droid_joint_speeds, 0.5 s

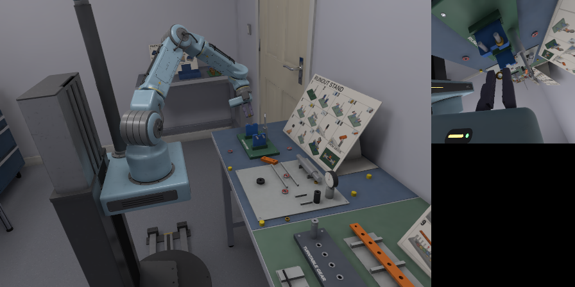R joints -64 53 -39 92 -22 69 118, 511 253 128, 11 -58 -80, 97 -12 22, 13. Torso joints 537. Base. Camera 165 -891 611, 13 88 -46, 98 -19 -8

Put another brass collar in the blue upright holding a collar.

[-0.13, 0.37, -0.01, -0.28, -0.14, 0.22, 0.06, 0.92, 0.000, 0.000, 0.000, 0.000]
